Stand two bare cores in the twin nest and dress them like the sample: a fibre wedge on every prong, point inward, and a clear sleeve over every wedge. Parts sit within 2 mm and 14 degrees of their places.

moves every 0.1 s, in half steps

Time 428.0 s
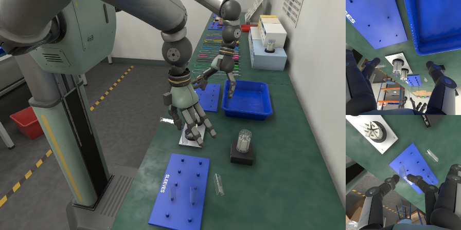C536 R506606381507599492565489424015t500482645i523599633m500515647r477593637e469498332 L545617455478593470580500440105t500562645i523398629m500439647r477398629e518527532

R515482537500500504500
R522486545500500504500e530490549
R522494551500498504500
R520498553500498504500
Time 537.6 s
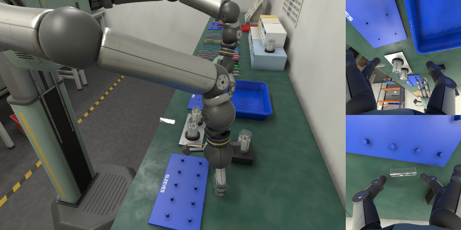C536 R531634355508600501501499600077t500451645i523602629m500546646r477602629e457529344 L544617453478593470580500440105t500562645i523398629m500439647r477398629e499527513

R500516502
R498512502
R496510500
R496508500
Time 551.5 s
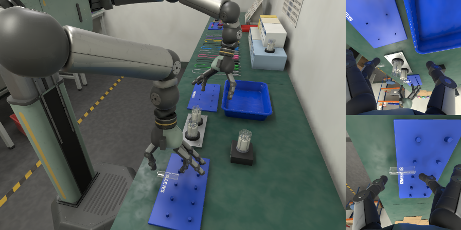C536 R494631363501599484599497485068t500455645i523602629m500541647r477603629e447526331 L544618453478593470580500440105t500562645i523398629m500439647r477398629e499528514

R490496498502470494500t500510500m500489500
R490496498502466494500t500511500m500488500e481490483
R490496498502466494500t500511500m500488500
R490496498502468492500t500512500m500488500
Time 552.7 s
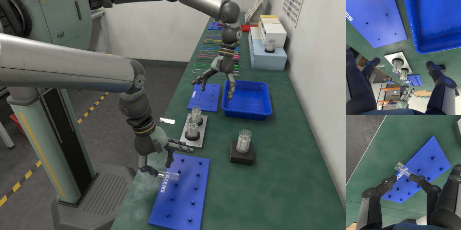C536 R489630362524597498580482557026t500477645i523602630m500521647r477602630e430524316 L544618453478593470580500440105t500562645i523398629m500439647r477398629e499527513

R490498498502466494500
R490498498502466494500
R490498498502466492500
R490500500502468492500r500501499
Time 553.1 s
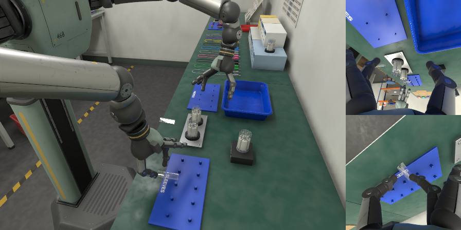C536 R487630361528596506562477575026t500477645i523602630m500521647r477602630e422525312 L544617453478593470580500440105t500562645i523398629m500439647r477398629e499527513

R490500498502468494500
R492500500502466494500e465518485
R492500500502466494500
R490500500502466494500
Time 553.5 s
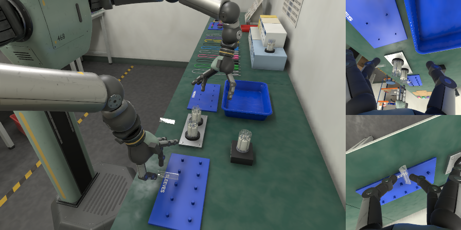C536 R486630361530594514540474588026t500477645i523602630m500521647r477602630e414528308 L544617453478593470580500440105t500562645i523398629m500439647r477398629e499528513

R492498500502468492500
R492502500502474494500
R496500500500482496500
R498498500500490498500
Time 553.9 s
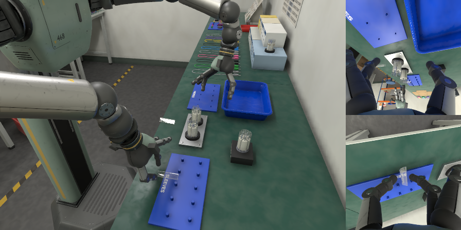C536 R485631361531593520524472593026t500477645i523602630m500521647r477601630e409529307 L544617453478593470580500440105t500562645i523398629m500439647r477398629e499528513

R498498502
hold
hold
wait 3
R502504502
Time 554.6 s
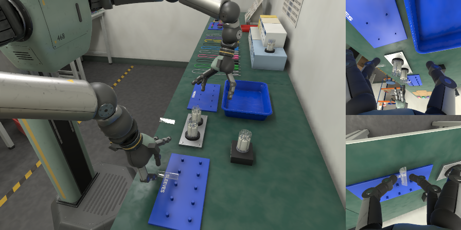C536 R485631362531593521523472593026t500477645i523602630m500521647r477601630e409529307 L544617453478593470580500440105t500562645i523398629m500439647r477398629e499528513

R504512504502500500500
R504516504
R504516504502498500500
R504512504
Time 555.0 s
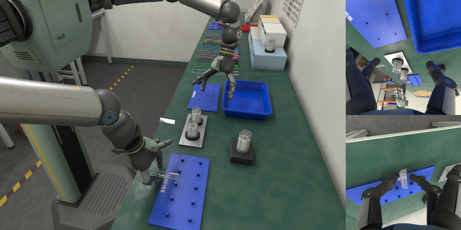C536 R486634362530593522522471593026t500477645i523602630m500521647r477601630e411530307 L544617453478593470580500440105t500562645i523398629m500439647r477398629e499528513

R502508502502500498500
R500506502
R500506502
R500506504
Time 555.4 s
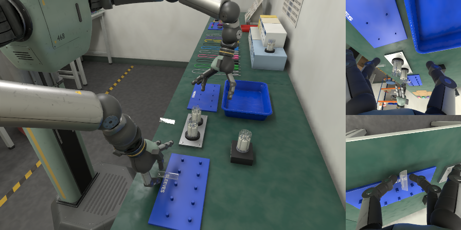C536 R487636362531592523522470593026t500477645i523602630m500521647r477601630e411532307 L544617453478593470580500440105t500562645i523398629m500439647r477398629e499528513

R500506504
R500502504
R498500504
R498500502
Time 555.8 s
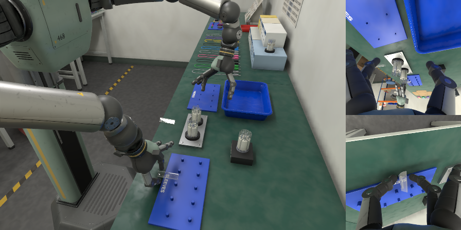C536 R487637363531592523522470593026t500477645i523602630m500521647r477601630e412532308 L544617453478593470580500440105t500562645i523398629m500439647r477398629e499528513

hold
hold
hold
hold
R500500502
hold
R500500502
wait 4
R500502502
R502502502
Rt500499501
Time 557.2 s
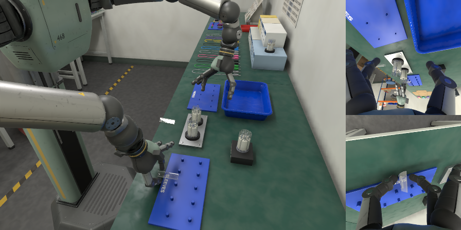C536 R487637363531592523522470593025t500478645i523602630m500521647r477601630e413532308 L544617453478593470580500440105t500562645i523398629m500439647r477398629e499528513

hold
hold
R500502502500500500500
Rt500498501
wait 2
Rt500503501m500496500r500501499
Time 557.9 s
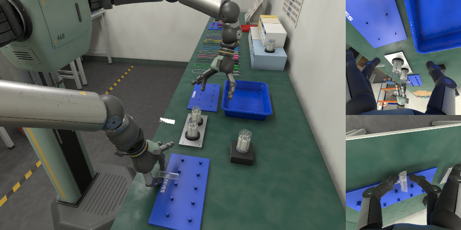C536 R487637363531593522522470593025t500478645i523602630m500521647r477601630e413532308 L544617453478593470580500440105t500562645i523398629m500439647r477398629e499528513

Rt500505500m500495500
Rm500494500
Rt500505500m500494500
Rt500505500m500494500
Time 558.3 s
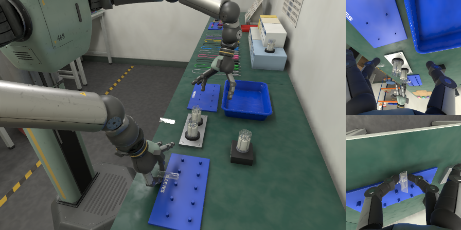C536 R488638363531593522522470593016t500482645i523602630m500516647r477601631e413532308 L544617453478593470580500440105t500562645i523398629m500439647r477398629e499528513

R498500502t500502499i500500499m500496498r500501499
Ri500499501r500499500
Ri500498502r500499501
Ri500499501
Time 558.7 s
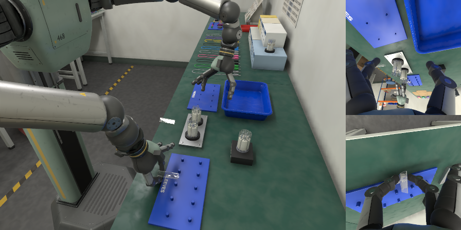C536 R488638363531592523522470593015t500483645i523600632m500516647r477599633e413532308 L544617453478593470580500440105t500562645i523398629m500439647r477398629e499528513

hold
Ri500499501r500500499
hold
hold
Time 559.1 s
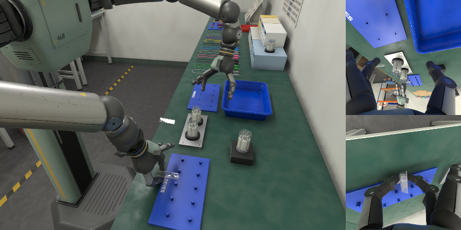C536 R488638363531592523522470593015t500482644i523599633m500516646r477598633e413532308 L544617453478593470580500440105t500562645i523398629m500439647r477398629e499528513

Rr500497502
hold
Rr500499502
Rr500499501
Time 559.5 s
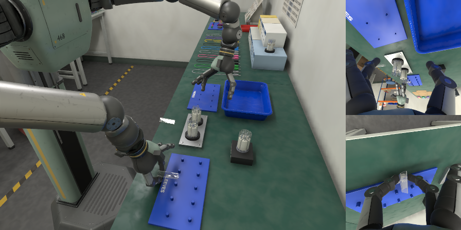C536 R488638363531592523522470593015t500483644i523599633m500516646r477597634e413532308 L544617453478593470580500440105t500562645i523398629m500439647r477398629e499528513

hold
R500496502r500501499
R500492502
R500490502
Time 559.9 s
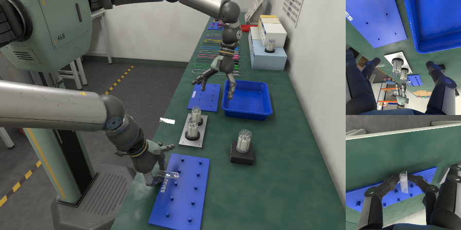C536 R488637363531592523522470593015t500482644i523599633m500516646r477595636e413532308 L544617453478593470580500440105t500562645i523398629m500439647r477398629e499528513

R500490502
R500492502
R500492502
hold
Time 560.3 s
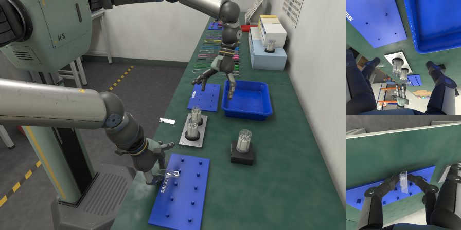C536 R488636363531592523522470593015t500482644i523599633m500516646r477596635e413532308 L544617453478593470580500440105t500562645i523398629m500439647r477398629e499528513

hold
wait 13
R498496502504502502500
R498492502508506506500
R500488502510510510500
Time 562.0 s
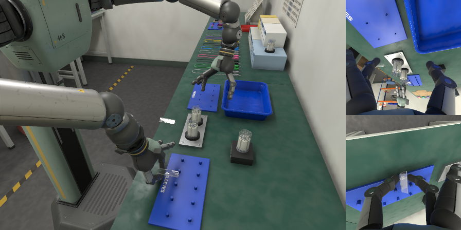C536 R488635363530592524523468592015t500482644i523599633m500516646r477596635e412531308 L544617453478593470580500440105t500562645i523398629m500439647r477398629e499528513

R500486502514512511500
R500484502516512511500
R500484500516512511500
R502484500516512511500e506494502
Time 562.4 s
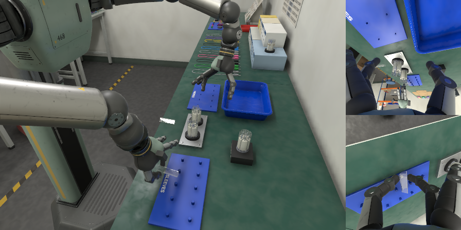C536 R488632363524591533536460584015t500482644i523599633m500516646r477596635e412531308 L544617453478593470580500440105t500562645i523398629m500439647r477398629e499528513

R502486502516512511500
R502488502516512511500
R500490502516512513500
R504488502516512511500
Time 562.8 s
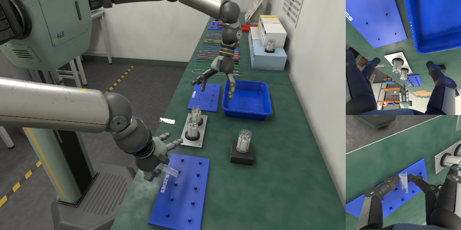C536 R489630363519589542547454575015t500482644i523599633m500516646r477596635e412531308 L544618453478593470580500440105t500562645i523398629m500439647r477398629e499527513

R504488502516512511500
R502488500518512513500
R502488500516512511500
R502488498516512511500
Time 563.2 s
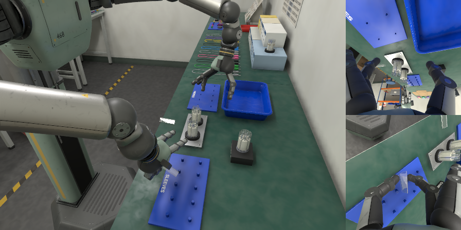C536 R490627363515584552558450564015t500482644i523599633m500516646r477596635e412531308 L544617453478593470580500440105t500562645i523398629m500439647r477398629e499527513

R502488498516512511500
R502488498516512511500
R504488496516514513500
R502490498516512513500
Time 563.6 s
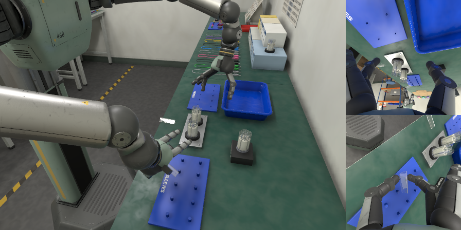C536 R491625362513578561569449551015t500482644i523599633m500516646r477596635e412533308 L544617453478593470580500440105t500562645i523398629m500439647r477398629e499527513

R502492500516512511500
R504492498516512511500
R504492496516512511500
R502492496518512511500
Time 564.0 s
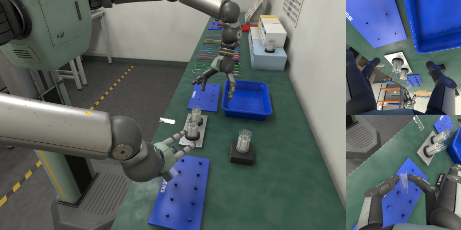C536 R491624362512571569578450538015t500482644i523599633m500516646r477596635e412535308 L544617453478593470580500440105t500562645i523398629m500439647r477398629e499527513

R504492496518514511500
R504494496516514511500
R504494496516512511500
R504494496516512511500
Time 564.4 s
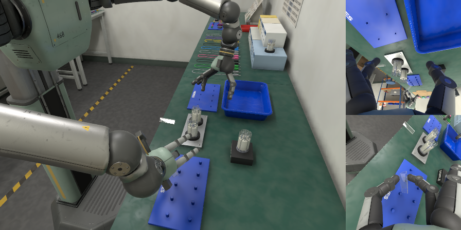C536 R492623360513563577585453524015t500482644i523599633m500516646r477596635e412538308 L544617453478593470580500440105t500562645i523398629m500439647r477398629e499527513

R506494496516512511500
R504494496516512513500
R504492496516512511500
R504494494516512511500
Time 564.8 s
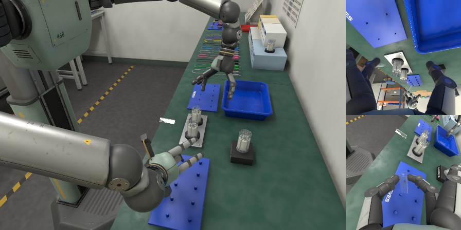C536 R494621359515554583591460510015t500482644i523599633m500516646r477596635e412541309 L544617453478593470580500440105t500562645i523398629m500439647r477398629e499527513

R504496494516514511500
R504498494516514511500
R502500492516512511500
R502500492516512511500
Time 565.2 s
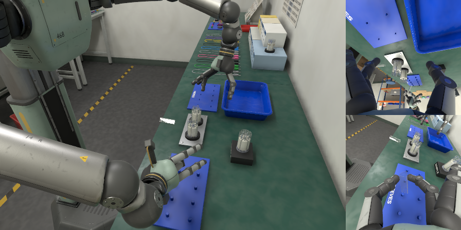C536 R495621357518546587594467498015t500482644i523599633m500516646r477596635e412545309 L544617453478593470580500440105t500562645i523398629m500439647r477398629e499527513

R504500492516512511500
R504500494516512511500
R502500494516514513500
R502500492516514511500e494522500
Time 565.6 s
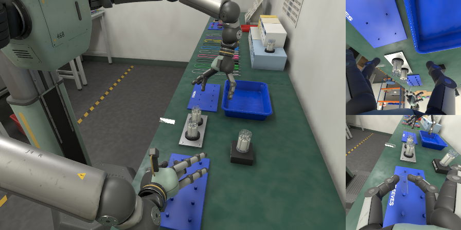C536 R496621356523537590596477485015t500482644i523599633m500516646r477596635e410549309 L544617453478593470580500440105t500562645i523398629m500439647r477398629e499527513

R502502492516512511500
R502504494516512511500
R504504494516514511500
R502504492516512511500
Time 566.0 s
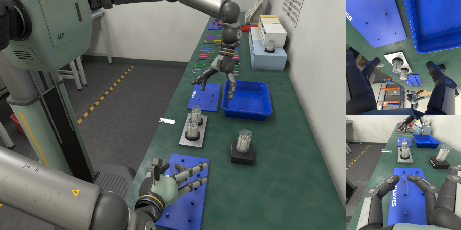C536 R497622353529527592596490472015t500482644i523599633m500516646r477596635e408554310 L544617453478593470580500440105t500562645i523398629m500439647r477398629e499528513

R502504492516512511500
R502502496514510509500
R500502498510508508500
hold
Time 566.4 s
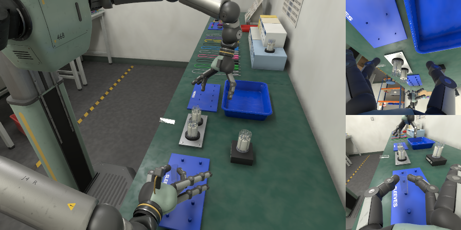C536 R498623351534519592594501465015t500482644i523599633m500516646r477596635e407559311 L544617453478593470580500440105t500562645i523398629m500439647r477398629e499528513

hold
hold
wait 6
R500498504
hold
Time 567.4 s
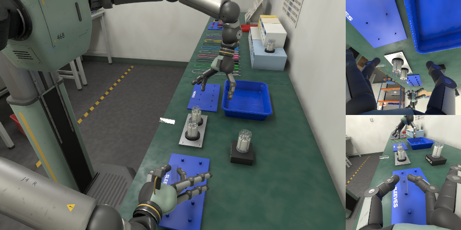C536 R498624352535519592594501465015t500482644i523599633m500516646r477596635e406559311 L544617453478593470580500440105t500562645i523398629m500439647r477398629e499528513

R498496504
R498496504
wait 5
R498498502
hold
R498500502
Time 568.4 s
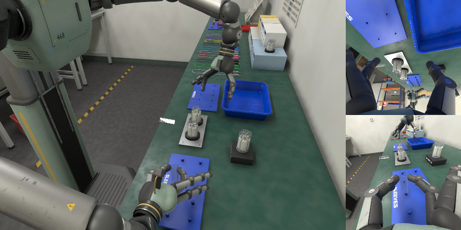C536 R498623352535519592594501465015t500482644i523599633m500516646r477596635e406559311 L544617453478593470580500440105t500562645i523398629m500439647r477398629e499528513

R500502502
R500502500
R500502500
R500504502
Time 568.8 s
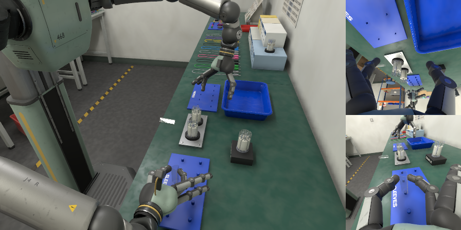C536 R498624351535519592594501465015t500482644i523599633m500516646r477596635e407560311 L544617453478593470580500440105t500562645i523398629m500439647r477398629e499528513

R500506504
R498506502
R496506502
R496506502
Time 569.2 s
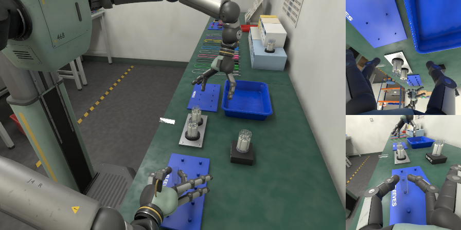C536 R498626352535519592594501465015t500482644i523599633m500516646r477596635e408561312 L544617453478593470580500440105t500562645i523398629m500439647r477398629e499528513

R498504502
R500502502
R500502502
hold
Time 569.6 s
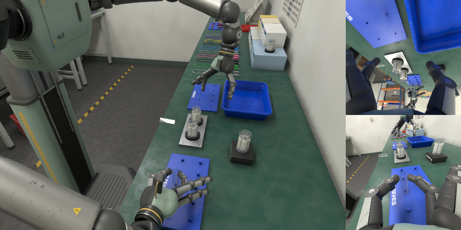C536 R498627351535519592594501465015t500482644i523599633m500516646r477596635e409561312 L544617453478593470580500440105t500562645i523398629m500439647r477398629e499528513

hold
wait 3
R498500502
R498502504
hold
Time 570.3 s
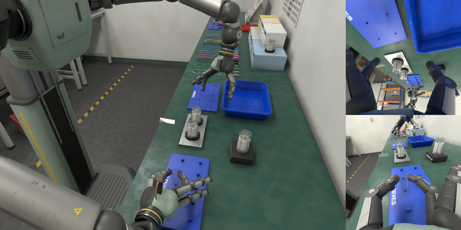C536 R498628352535519592594501465015t500482644i523599633m500516646r477596635e409562313 L544617453478593470580500440105t500562645i523398629m500439647r477398629e499528513

R498498502
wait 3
Rt500501500m500499500r500501499
Rt500501500m500499500r500501500
Rt500499500m500501500
Rt500499500r500501499
Rt500498500m500501500r500500501
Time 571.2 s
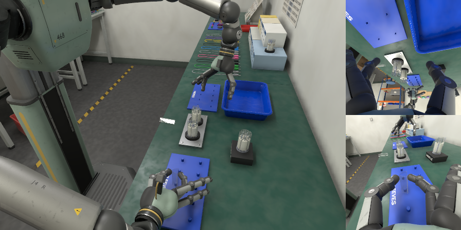C536 R498628352535519592594501465017t500482645i523599633m500517647r477595635e409562313 L544617453478593470580500440105t500562645i523398629m500439647r477398629e499528513

Rt500498500m500502500r500498502
Rt500495500m500505500r500500501
Ri500502498m500506500r500504497
Rt500496500i500503497r500506495
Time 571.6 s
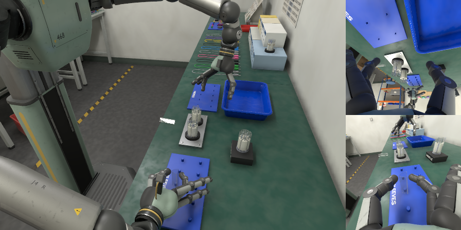C536 R498628352535519592594501465025t500478645i523599633m500521647r477595636e409562313 L544617453478593470580500440105t500562645i523398629m500439647r477398629e499528513

Rr500505496
Ri500504496r500504496
Rt500499500i500504496r500504496
Ri500503498
hold
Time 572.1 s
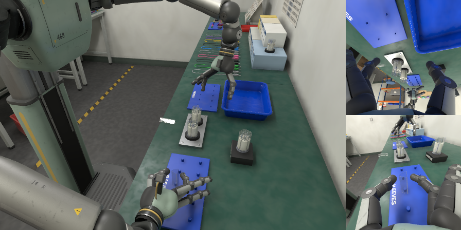C536 R498628352535519592594501465030t500476645i523598633m500523647r477598633e409562313 L544617453478593470580500440105t500562645i523398629m500439647r477398629e499528513

Ri500504496
hold
hold
R498494502
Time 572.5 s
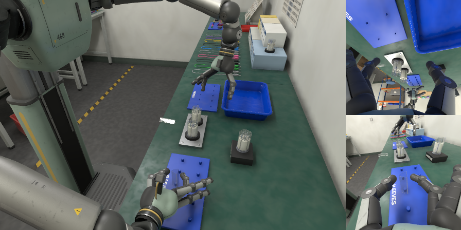C536 R498628352535519592594501465030t500475645i523602630m500523647r477598633e409562313 L544617453478593470580500440105t500562645i523398629m500439647r477398629e499528513

R498490502
R498484502
R498478504
R498474502
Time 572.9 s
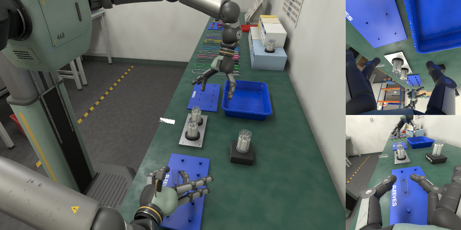C536 R498625352535519592594501465030t500475645i523602629m500523647r477598633e408560312 L544617453478593470580500440105t500562645i523398629m500439647r477398629e499528513

R498474500498498498500
R500480502494490492500
R502484504488482486500
R504486504485476485500
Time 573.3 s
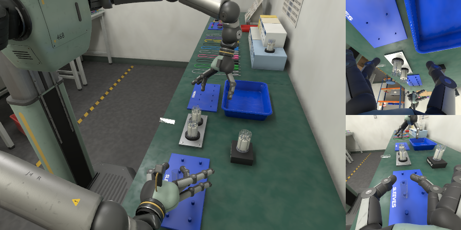C536 R498621352529522593596494471030t500475645i523602629m500523647r477598633e410556311 L544617453478593470580500440105t500562645i523398629m500439647r477398629e499528513

R502486502483474485500
R500486504483474485500
R500488504483476483500
R500492504483476483500
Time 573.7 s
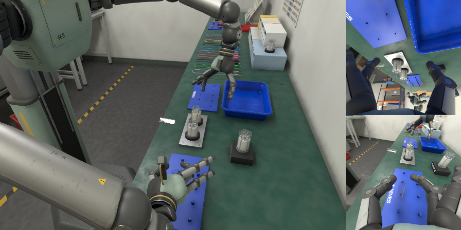C536 R499619352515530594598480491030t500475645i523602629m500523647r477598633e420548313 L544618453478593470580500440105t500562645i523398629m500439647r477398629e499528513

R500492504483474483500
R502494504483476485500
R502496506483476485500
R500496506483476485500
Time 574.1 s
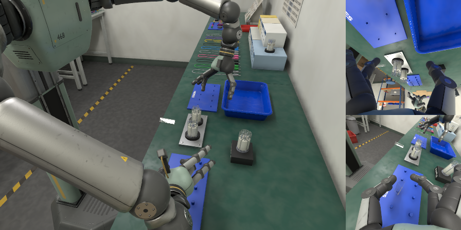C536 R499618352502540591594468512030t500475645i523602629m500523647r477598633e429540316 L544617453478593470580500440105t500562645i523398629m500439647r477398629e499528513

R500494504483474483500
R500496504483474483500
R500496504483476485500
R500494504483476485500
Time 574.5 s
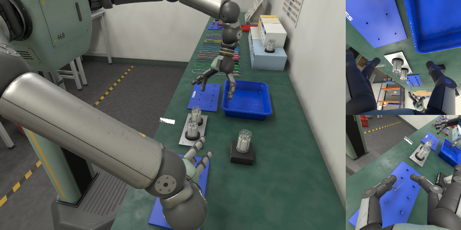C536 R500618352491552585585459533030t500475645i523602629m500523647r477598633e436532320 L544617453478593470580500440105t500562645i523398629m500439647r477398629e499528513

R500494504483476485500
R498494504483476483500
R498494504483476483500
R500496504483474485500
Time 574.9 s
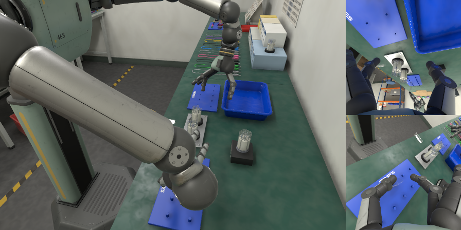C536 R500617353484563576571454553030t500475645i523602629m500523647r477598633e440524324 L544617453478593470580500440105t500562645i523398629m500439647r477398629e499528513

R500496504483476485500
R500496506483476485500
R498496506483476483500
R498496504483476483500
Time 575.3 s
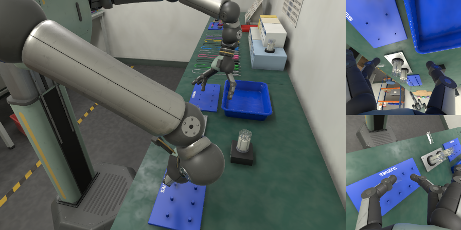C536 R500617353480574564554454570030t500475645i523602629m500523647r477598633e443517328 L544618453478593470580500440105t500562645i523398629m500439647r477398629e499528513

R496496504483474485500
R498498504483476485500e513490518
R498500504483476485500
R498498504483476485500e506490510
